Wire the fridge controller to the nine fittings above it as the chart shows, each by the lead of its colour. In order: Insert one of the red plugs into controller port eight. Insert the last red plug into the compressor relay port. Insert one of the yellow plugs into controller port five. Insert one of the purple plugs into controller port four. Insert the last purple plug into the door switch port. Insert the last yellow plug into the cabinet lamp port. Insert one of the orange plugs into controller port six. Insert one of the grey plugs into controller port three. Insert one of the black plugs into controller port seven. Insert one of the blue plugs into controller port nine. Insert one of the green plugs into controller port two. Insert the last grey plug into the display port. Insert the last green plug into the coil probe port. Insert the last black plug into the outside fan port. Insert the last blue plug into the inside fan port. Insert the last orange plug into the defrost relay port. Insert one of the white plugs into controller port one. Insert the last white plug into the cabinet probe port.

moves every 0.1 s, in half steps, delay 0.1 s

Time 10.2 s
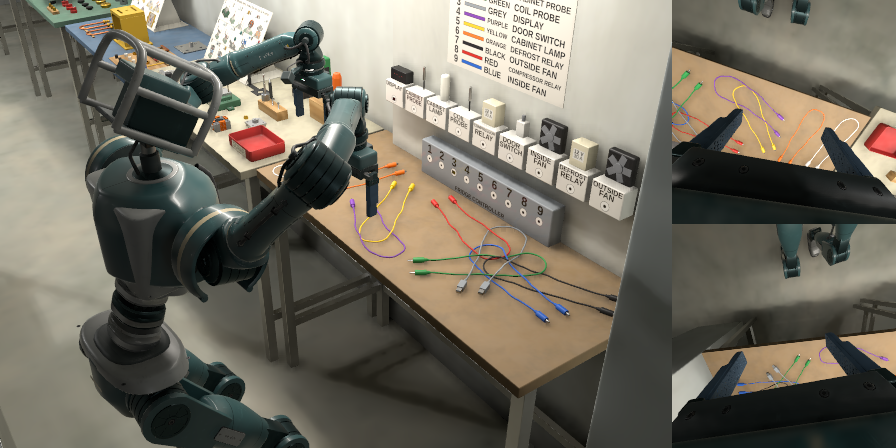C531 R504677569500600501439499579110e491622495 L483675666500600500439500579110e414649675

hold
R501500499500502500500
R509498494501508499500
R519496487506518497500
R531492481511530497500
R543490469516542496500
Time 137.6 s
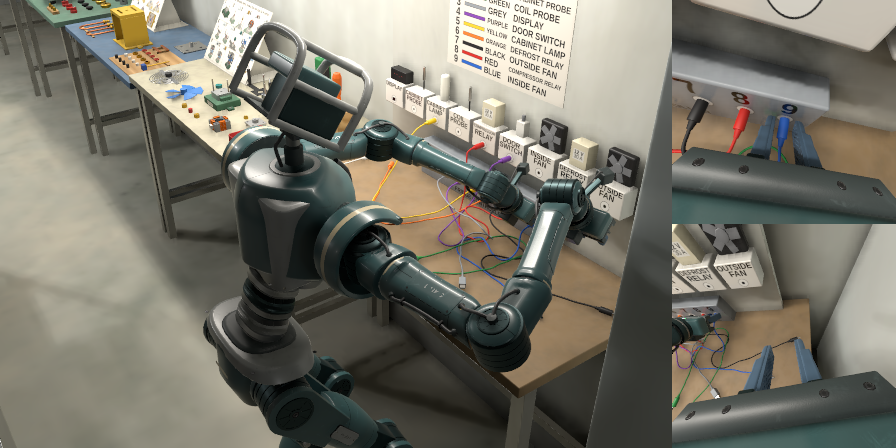C531 R623688547551571549569500428030e558676461 L620733633561569538553500415025e523681650

L492490494
L478478486
L459464473
L440456464500504500500e483460534
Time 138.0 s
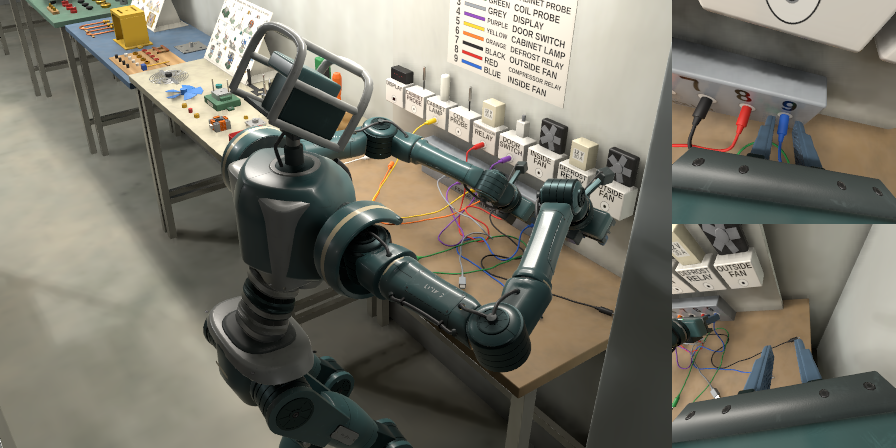C531 R623688547551571549569500428030e558676461 L618731631561569538553500415025e522679652

L426458455499514501500e477458542
L421470459500532503500e461464560
L427486471499556504500e442478581
L434498484499574504504e425486592
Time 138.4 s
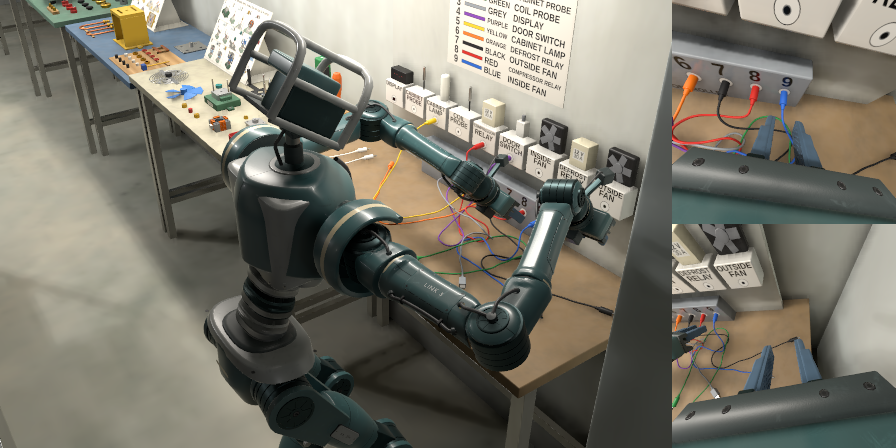C531 R623688547551571549569500428030e558675461 L603723623565569531542500409025e517671661

L438502488499588504500
L444508491500588503500
L455506494500576503500e437484550
L459506495500568503500e452472531
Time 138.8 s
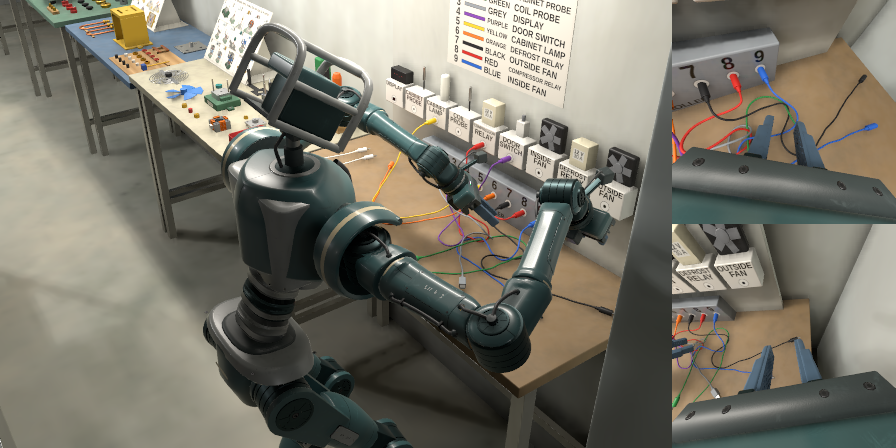C531 R623688547551571549569500428030e558676461 L588724620568572485478501402029e497668682

L463504497500562503500e460486525
L465506498501558501500e467516524
L465504498501558501503
L460506497501562501500e481568518
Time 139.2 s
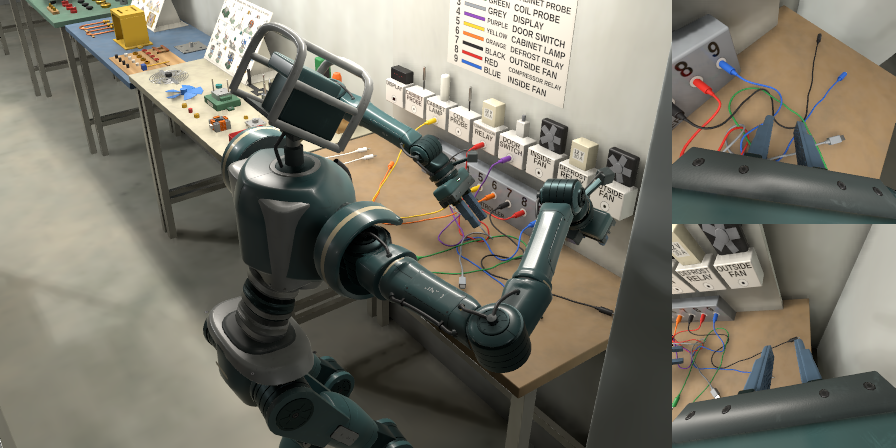C531 R623688547551571549569500428030e558676461 L580724620554573458438500422031e490670687

L453508495501574501496e490586510
L443512496503584503500e501572499
L438510496504594501500e519542487
L436506495503596500500
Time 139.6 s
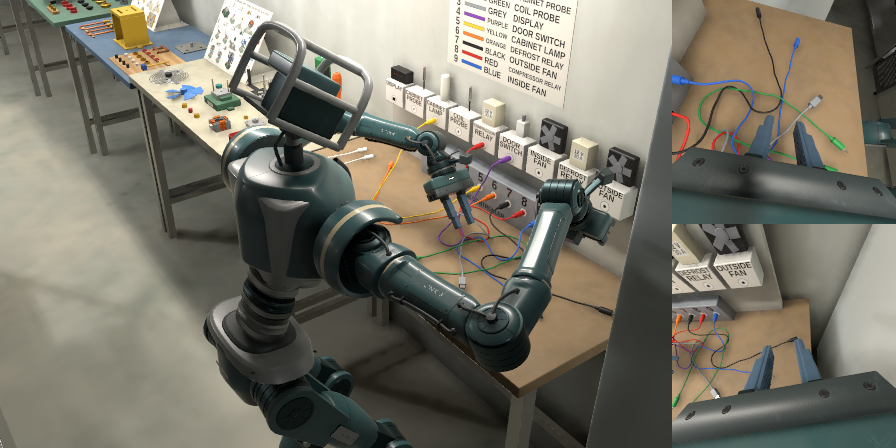C531 R623688547551571549569500428030e558676461 L569726619522575437406500467028e490684687

L435506496503598500500
L436510498506596500500
L438510499507594499500
L441512502504594499505
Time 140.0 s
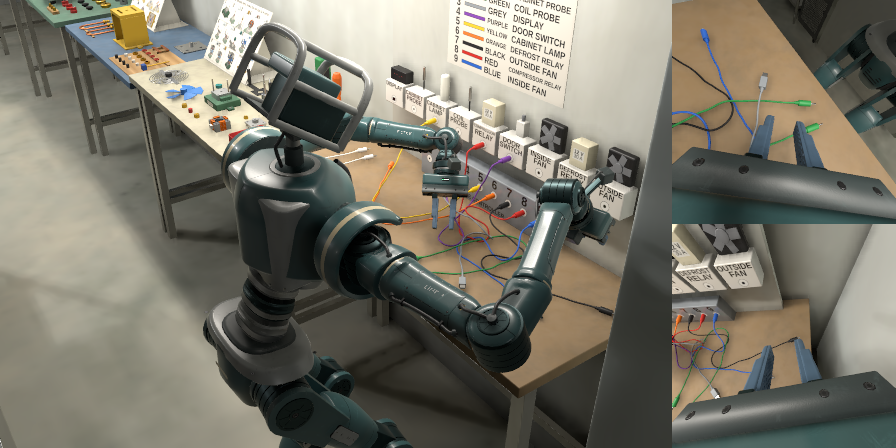C531 R623688547551571549569500428030e558676461 L557727619482576437404500528028e497686682

L453522507504580499500
L470534510504562499500
L489544511504538499497
L504546510503518500500e516510482
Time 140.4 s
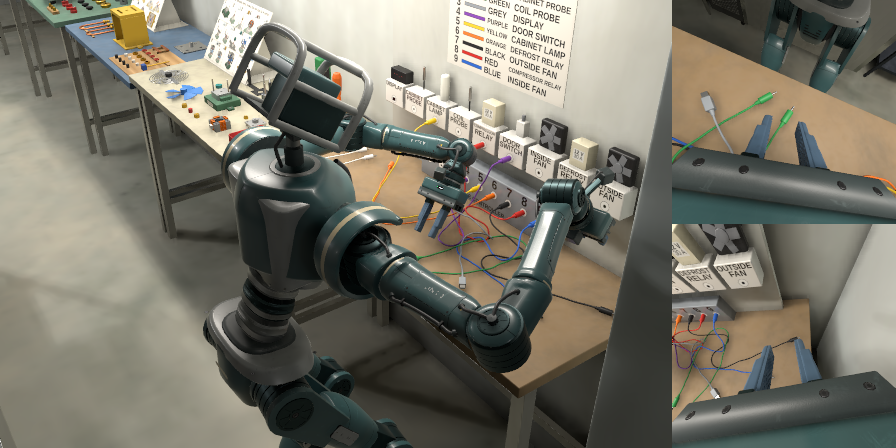C531 R623688547551571549569500428030e558676461 L547733620451577461438500579033e506688674

L507536507
L506518503
L501508501
hold
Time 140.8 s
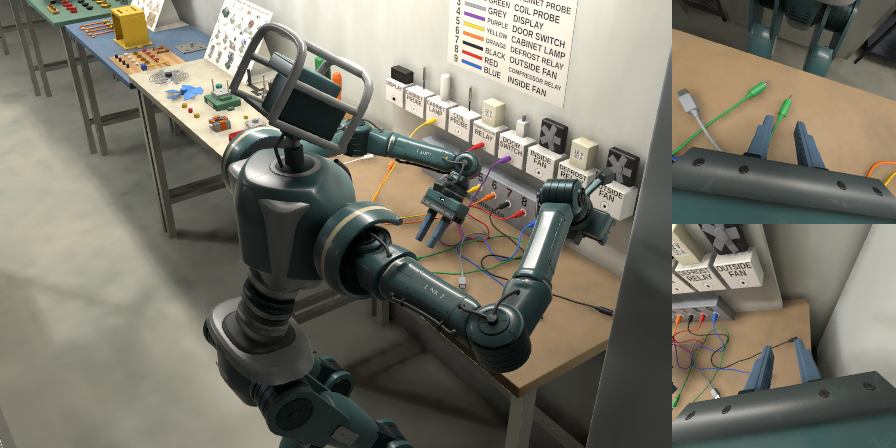C531 R623688547551571549569500428030e558676461 L548739622449578463442500581030e508689672

hold
hold
L493504493
L482510487
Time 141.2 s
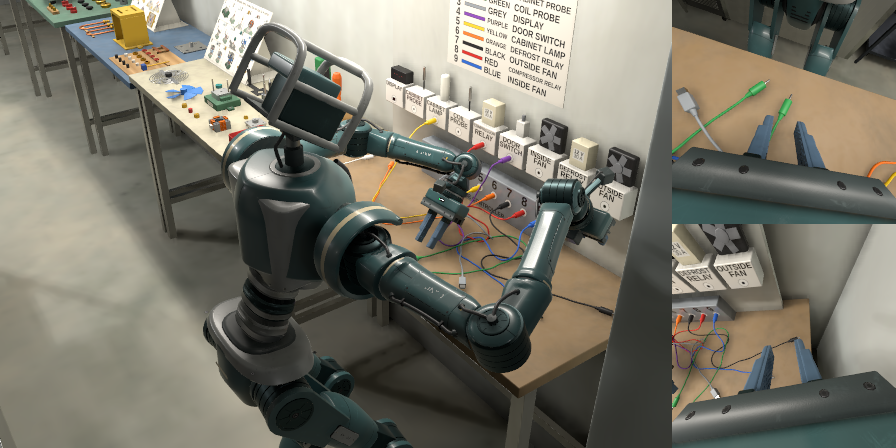C531 R623688547551571549569500428030e558676461 L548739621449578463441500581030e507689673

L469516480
L464522474
L471524478
L480524486
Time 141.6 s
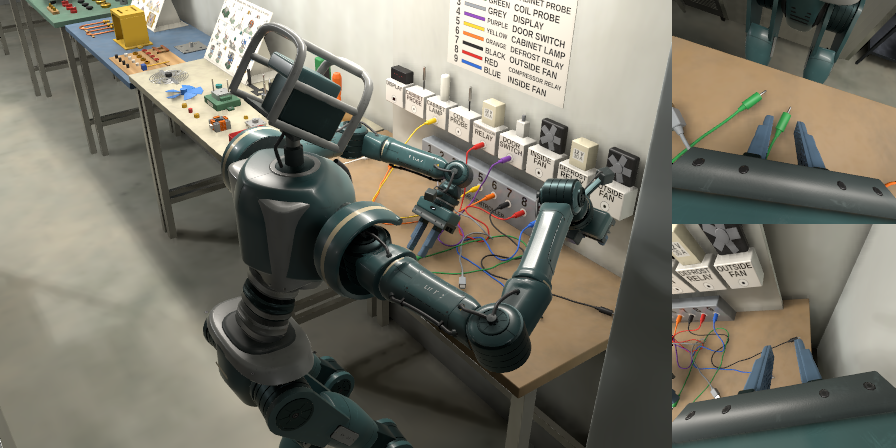C531 R623688547551571549569500428030e558676461 L541743617449578464442500581030e505691675

L490520493
L496518496
L499514499
L500512500
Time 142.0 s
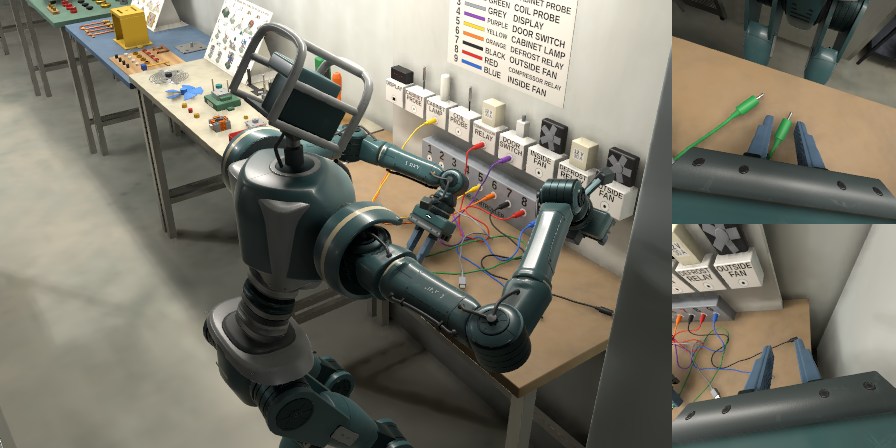C531 R623688547551571549569500428030e558676461 L540747616449578463441500581030e504694675

hold
L500512500500500500470
hold
hold
L499512499
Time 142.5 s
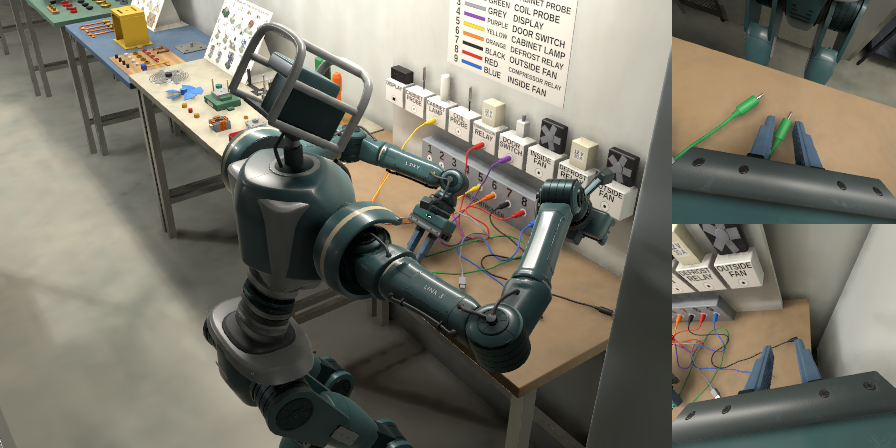C531 R623688547551571549569500428030e558676461 L540747616449577463441500581021e504694675

hold
hold
hold
L497502497
L497492497
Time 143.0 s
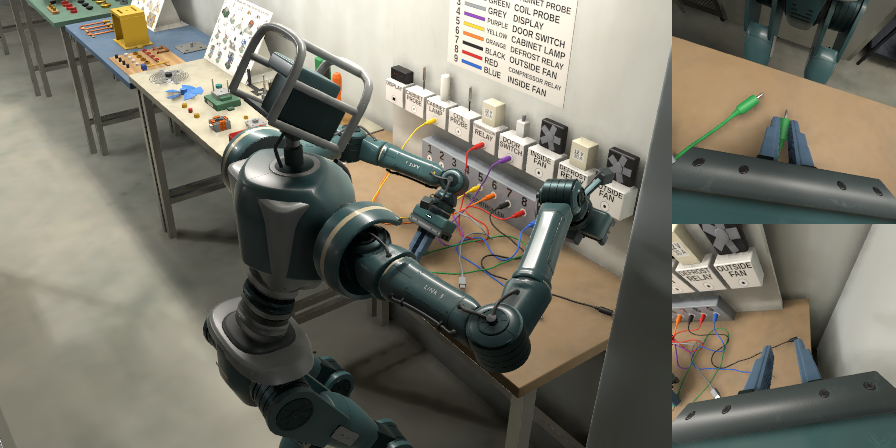C531 R623688547551571549569500428030e558676461 L540747616449578463441500581012e504694675

L499472499
L500454500
L500458500
L500472500
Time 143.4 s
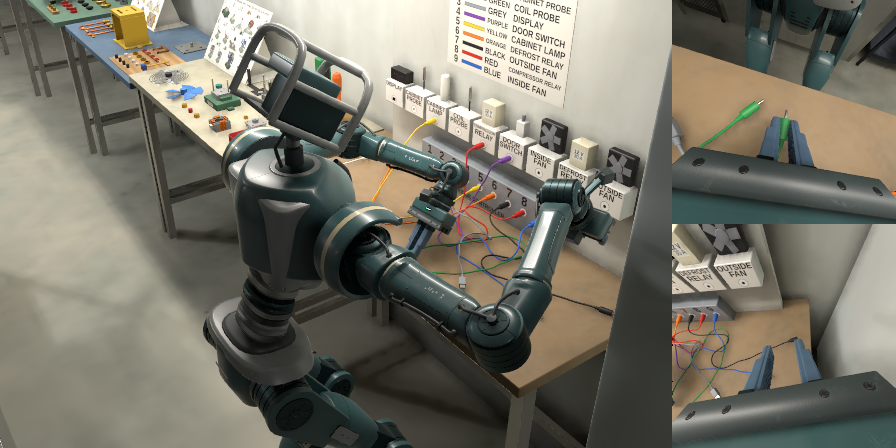C531 R623688547551571549569500428030e558676461 L539740615449578463441500581012e504692676

L501486501
L500494500
hold
hold
L500490500
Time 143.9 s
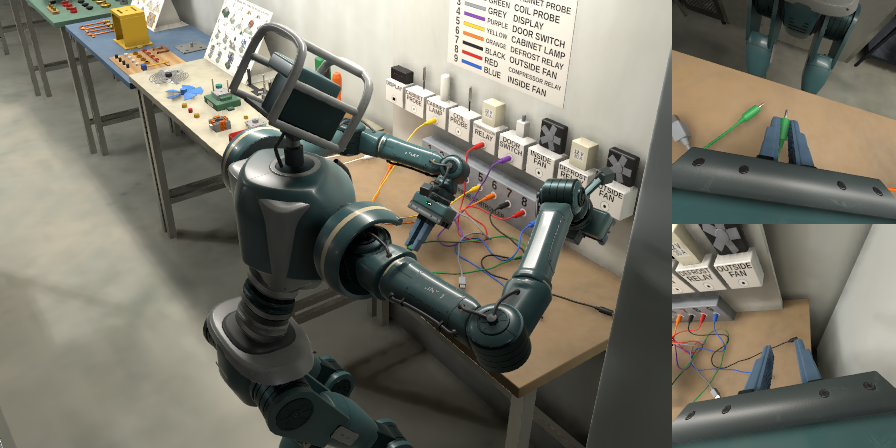C531 R623688547551571549569500428030e558676461 L539738615449578463441500581012e504690676

L497476503500498500500
L489460511500486500500e479474524
L474452522500470500500
L453452538499446499500
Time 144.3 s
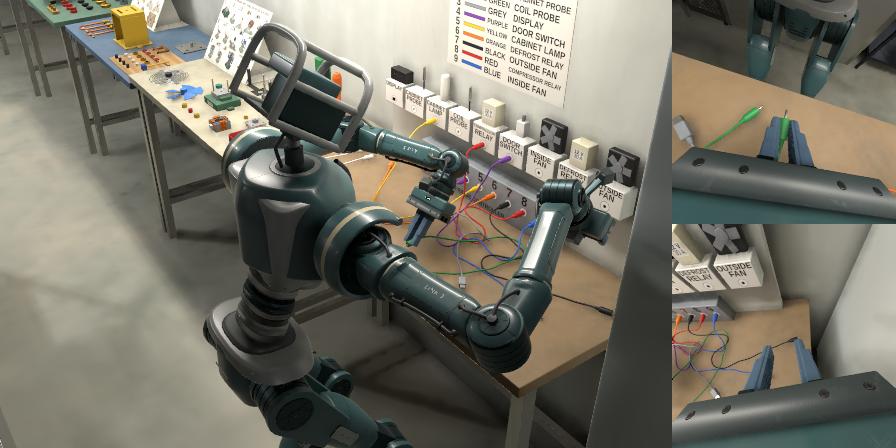C531 R623688547551571549569500428030e558676461 L538733616450578461438500579012e502687678

L436460552499428499500
L426468561499416501500
L427472566499412501500
L438478571499410501500e303480525
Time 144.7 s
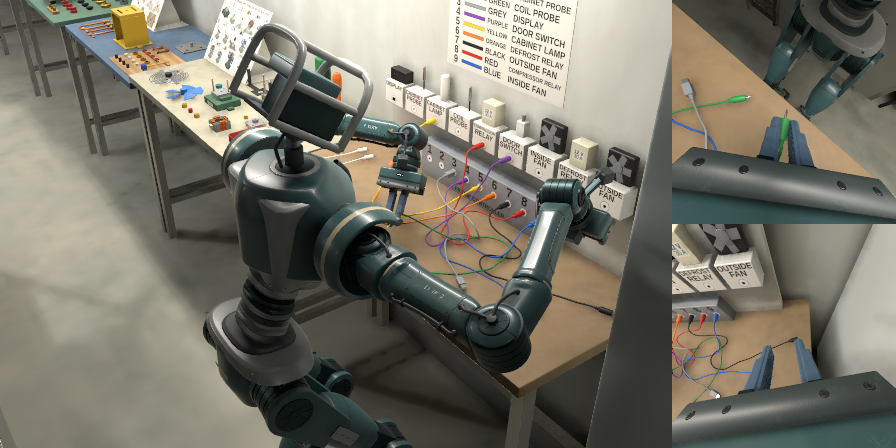C531 R623688547551571549569500428030e558676461 L526724627476578443408501540012e473683695

L461482577499410501500e323480499
L495492586499408501500e362488484
L527502594499410501500e407492482
L547506600500410500500
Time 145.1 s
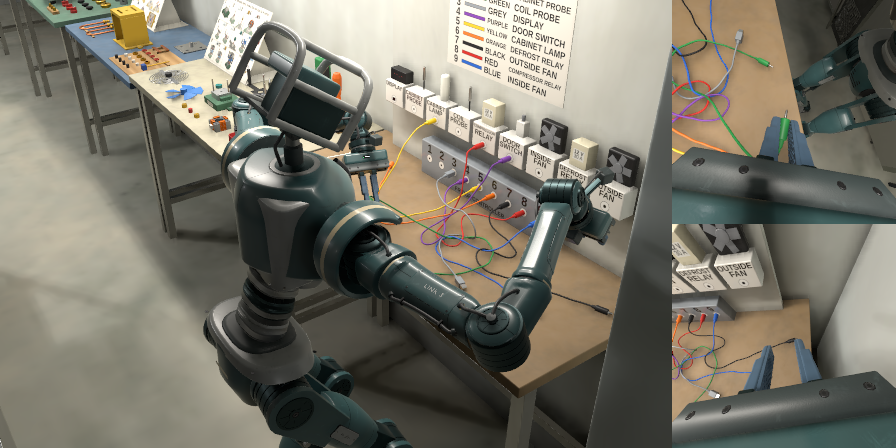C531 R623688547551571549569500428030e558676461 L518721643518577439404500473012e436680696

L557508604503410500500
L560508604501410501500
L560508604500410500500
L558510605501408499500
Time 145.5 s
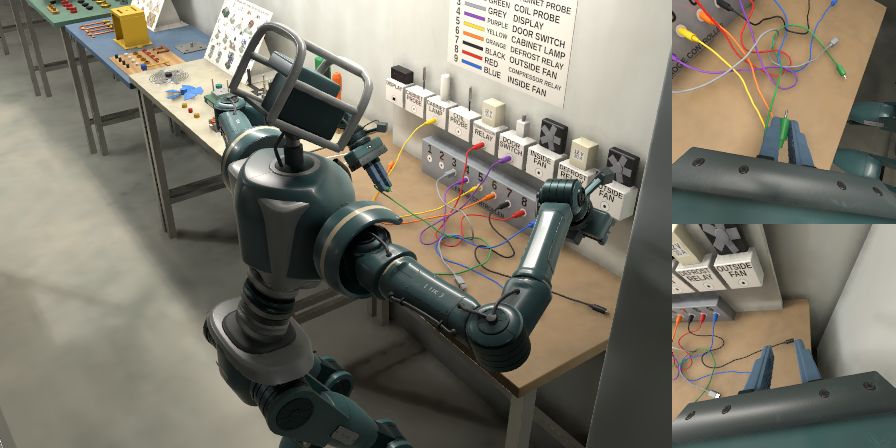C531 R623688547551571549569500428030e558676461 L530722665551578463441499419012e427679694

L557510604501408499500
L557510604503408500500
L557510604501412501500e568498518
L557514595500422500500
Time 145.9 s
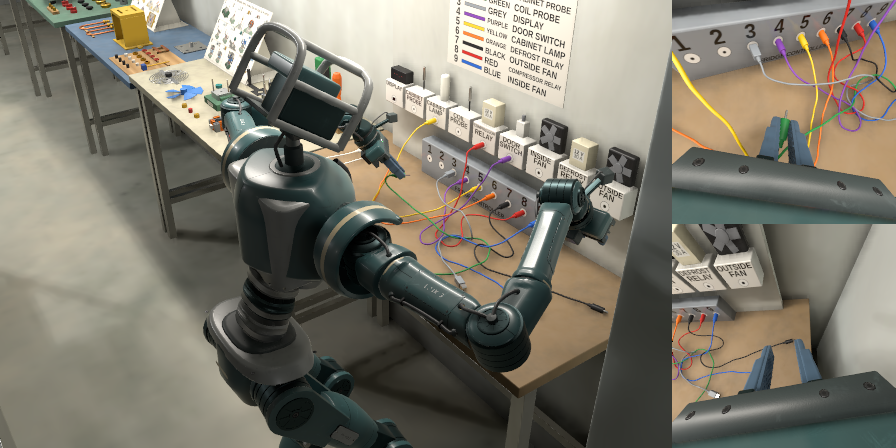C531 R623688547551571549569500428030e558676461 L542724687563578503505499400012e432680696

L558518586503436500500
L559528569503458500500
L559534552503480500500
L550532537503492500500
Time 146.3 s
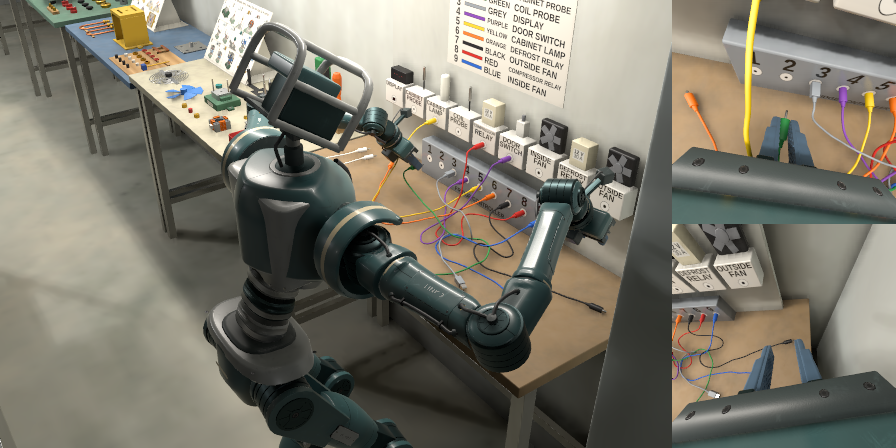C531 R623688547551571549569500428030e558676461 L556729706555578532551499414012e453682698

L541526527501498501500
L527516516
L514508506
hold
